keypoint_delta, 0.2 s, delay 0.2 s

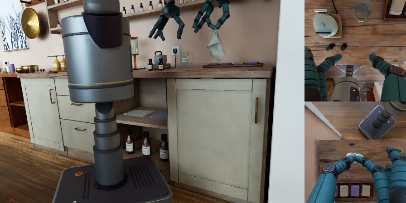R 417 -194 1429, -18 94 -30, -86 -1 51, 0, tips 0 -16 233, 37 124 232, 0 10 234, -37 139 227. L 153 -165 1696, 1 100 0, 86 -1 -51, 104, tips 0 68 232, 37 -160 210, 0 -65 234, -37 -164 207. Camera 992, -1 20 98, 100 5 0

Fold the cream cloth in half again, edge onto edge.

R500500500504500498496500502t500531484i500500500m500457476r500504498 L500500500504500498496500502t500500500i500495495m500500500r500500500
